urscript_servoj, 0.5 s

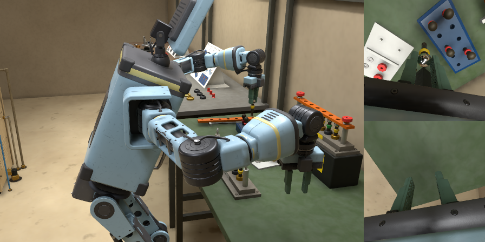R joints 112 79 -79 101 -88 100 -65, 436 -487 180, 0 1 -100, 100 -6 0, 38. L joints 117 45 -83 87 92 -100 -9, 552 281 194, 0 1 -100, 79 61 1, 23. Torso joints 441. Base. Camera -1 -1346 731, 12 93 -36, 99 -13 0
servoj([1.9574, 1.3822, -1.3731, 1.7637, -1.5301, 1.7528, -1.1282]) # right
rq_move(167) # right
servoj([2.0393, 0.7770, -1.4508, 1.5221, 1.6087, -1.7471, -0.1589]) # left
rq_move(202) # left
set_torso([0.441])
set_base([0.000, 0.000, 0.0000])

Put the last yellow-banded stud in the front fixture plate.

servoj([1.9595, 1.3831, -1.3715, 1.7647, -1.5293, 1.7544, -1.1280]) # right
servoj([2.0013, 0.6876, -1.4390, 1.8120, 1.6297, -1.7165, -0.0071]) # left
rq_move(255) # left
